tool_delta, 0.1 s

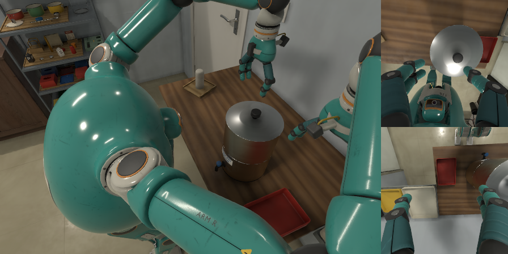R 263 386 258, 0 100 0, -38 0 93, 126, tips 0 -75 146, 12 74 147, -12 74 147. L 182 396 539, 0 100 0, 38 0 -93, 75, tips 0 46 146, 12 -45 147, -12 -45 147. Base. Camera 770, -2 74 68, 100 3 0

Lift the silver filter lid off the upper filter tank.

R500500500 L500503504500500500489t500492500i500505500m500505500
